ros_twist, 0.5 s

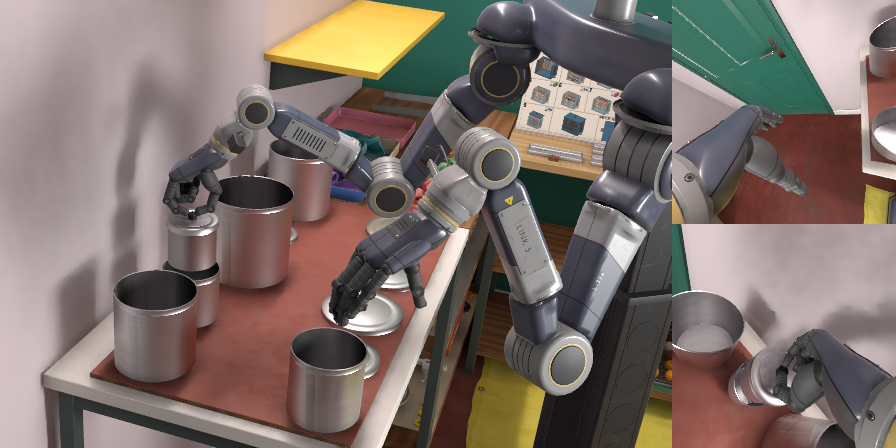R 597 -348 219, -3 5 -100, 96 -28 -4, 3, tips 18 33 107, 19 58 109, 6 44 70, -10 41 62, -21 40 56. L 459 202 337, 0 0 -100, -100 0 0, 96, tips 15 12 123, 21 -106 124, 4 -106 125, -13 -107 122, -28 -104 102. Base. Camera 896 1106 910, -34 -84 -42, -94 33 9

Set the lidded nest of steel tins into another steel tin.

right_twist: {linear: {x: -0.002, y: 0.001, z: -0.039}, angular: {x: -0.02, y: -0.02, z: 0.00}}
right_gripper: {position: 0.000}
right_thumb: {thumb_x: 0.000, thumb_y: 0.000, thumb_z: 0.000}
right_index: {index_x: 0.000, index_y: 0.000, index_z: 0.000}
right_middle: {middle_x: 0.000, middle_y: 0.000, middle_z: 0.000}
right_ring: {ring_x: 0.000, ring_y: 0.000, ring_z: 0.000}
right_little: {little_x: 0.000, little_y: 0.000, little_z: 0.000}
left_twist: {linear: {x: 0.000, y: 0.000, z: 0.000}, angular: {x: 0.00, y: 0.00, z: 0.00}}
left_gripper: {position: 0.096}
left_thumb: {thumb_x: 0.000, thumb_y: 0.000, thumb_z: 0.000}
left_index: {index_x: 0.000, index_y: 0.000, index_z: 0.000}
left_middle: {middle_x: 0.000, middle_y: 0.000, middle_z: 0.000}
left_ring: {ring_x: 0.000, ring_y: 0.000, ring_z: 0.000}
left_little: {little_x: 0.000, little_y: 0.000, little_z: 0.000}
cmd_vel: {linear: {x: 0.000, y: 0.000}, angular: {z: 0.000}}
